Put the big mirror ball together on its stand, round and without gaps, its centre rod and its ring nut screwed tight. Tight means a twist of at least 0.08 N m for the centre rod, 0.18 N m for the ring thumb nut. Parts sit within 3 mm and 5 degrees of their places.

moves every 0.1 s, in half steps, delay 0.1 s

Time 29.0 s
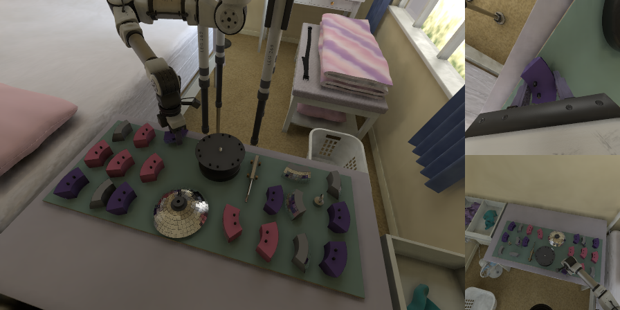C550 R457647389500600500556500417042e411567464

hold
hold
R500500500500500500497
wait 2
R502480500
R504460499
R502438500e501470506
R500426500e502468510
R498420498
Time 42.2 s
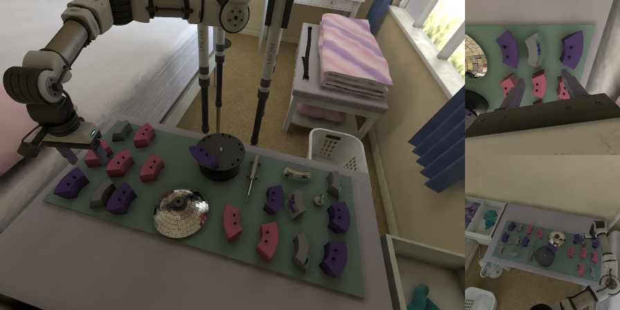C550 R409622339500600501400500506072e419553429

R411528488500528500500
R427538488500524502500
R456546493498516502500
R483542497
R498538498
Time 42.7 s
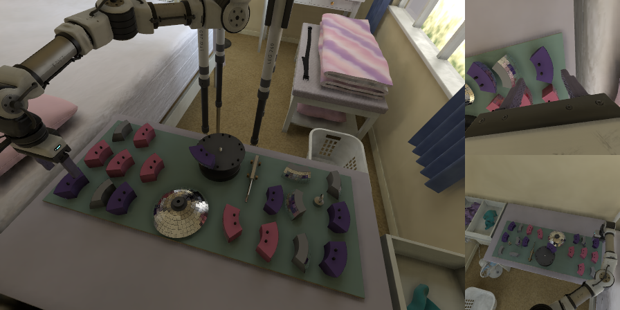C550 R391630337500600500403500526072e422560421

R500530498
R500530498
R498530500
R498530500
R498530498500500500497
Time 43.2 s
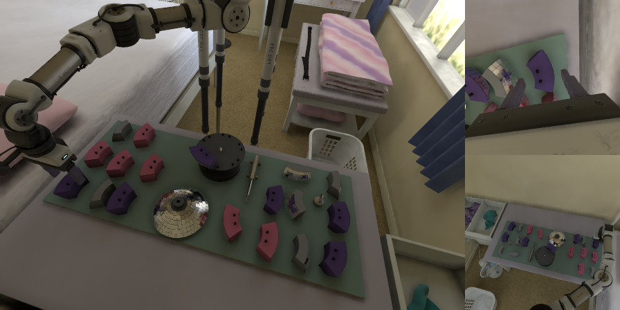C550 R390638337500600500403500526072e422565420

R500530498
R500528500
R500524500
R500520500
R500514498500500500497
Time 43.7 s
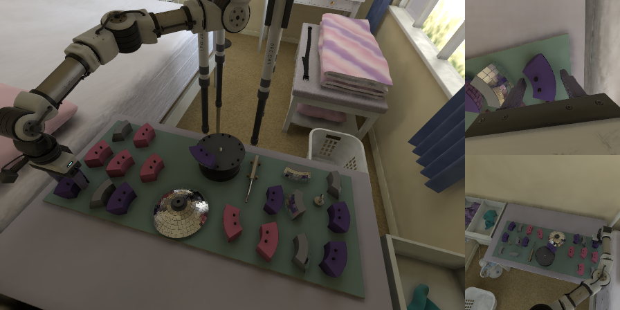C550 R390645336500600500403500526069e423569419

R500508500
R500504500500500500497
hold
R500500498500500500497
hold
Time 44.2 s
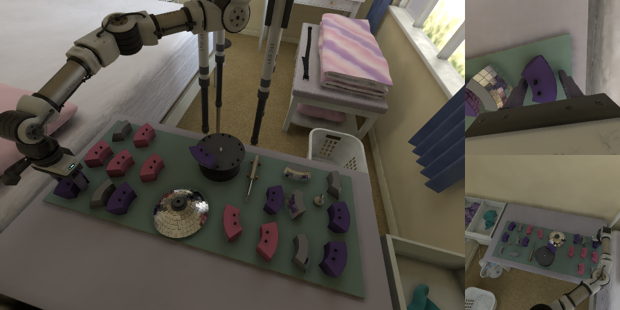C550 R390647336500600500403500526060e423570418

R500500500500500500497
hold
R500500500500500500497
hold
R500500500500500500497
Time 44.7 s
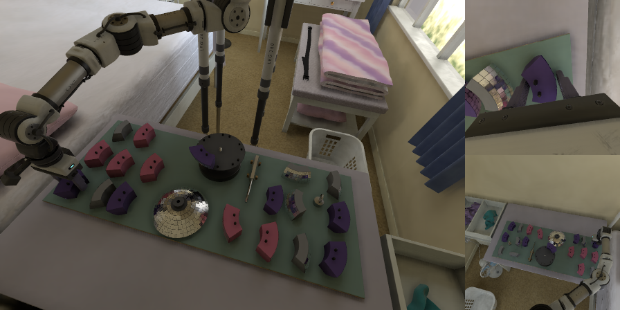C550 R390647336500600500403500526054e423570418

hold
R500500500500500500497
hold
R500500500500500500497
hold
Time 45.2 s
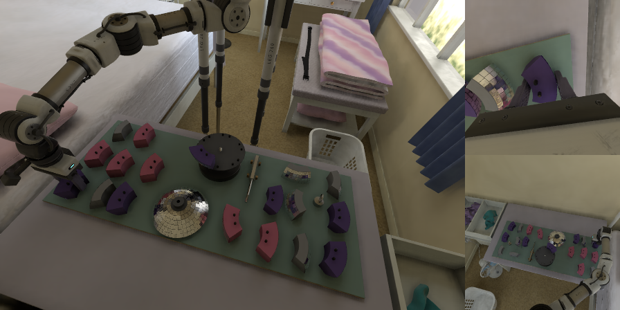C550 R390647336500600500403500526045e424570418

R500500500500500500497
hold
R500500500500500500497
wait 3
R500492500
R498482500
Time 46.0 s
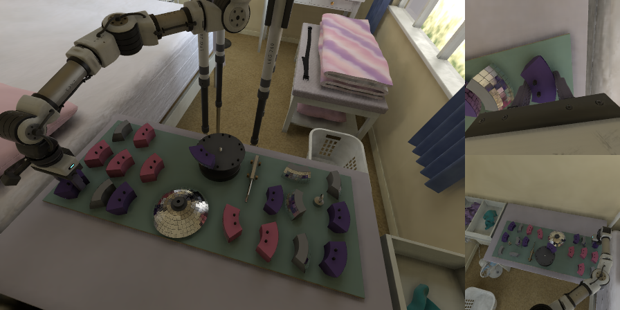C550 R390647336500600500403500526042e424570418

R498462500
R502446500
R515430506
R531422515
R553436528
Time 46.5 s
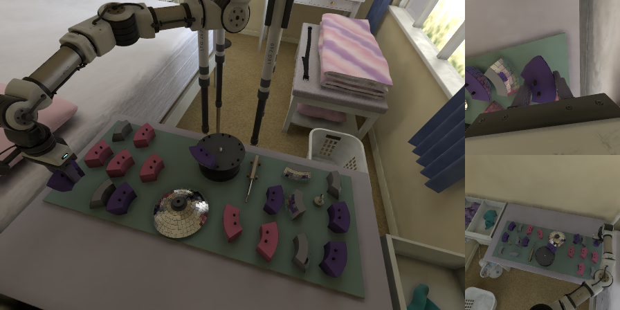C550 R392635337500600500403500526042e422564420

R575456534
R587470538
R589468538
R590468540
R590472540e490476540
